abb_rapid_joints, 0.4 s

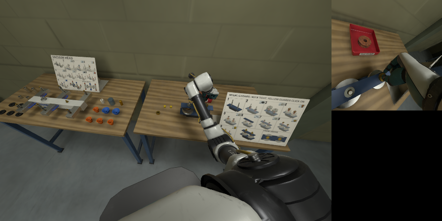R joints 22 25 95 -12 -104 65, 459 -475 164, 0 0 -100, 24 -97 0, 0, tips 15 36 125, 16 56 126, 7 44 71, -10 41 63, -21 39 57. Torso joints 443. Base. Head -22 50. Camera 63 -35 692, 59 -24 -77, -37 -93 0
MoveAbsJ [21.8,25.0,94.8,-11.8,-103.9,65.2], vmax, fine, tool0;
g_MoveTo 0.0;
Set_thumb [15.0,36.5,124.6];
Set_index [16.3,56.3,126.0];
Set_middle [6.7,44.0,71.4];
Set_ring [-9.5,41.0,63.2];
Set_little [-21.4,39.2,57.4];
Set_torso [443.3];
Set_base [0.0,0.0,0.0];
Set_head [-22.0,50.0];

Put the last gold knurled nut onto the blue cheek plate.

MoveAbsJ [24.0,17.2,97.5,-16.0,-101.7,53.2], vmax, fine, tool0;
g_MoveTo 29.8;
Set_thumb [15.0,15.9,124.5];
Set_index [14.6,77.5,125.6];
Set_middle [5.7,44.0,73.8];
Set_ring [-10.1,41.0,65.1];
Set_little [-21.3,39.2,59.3];
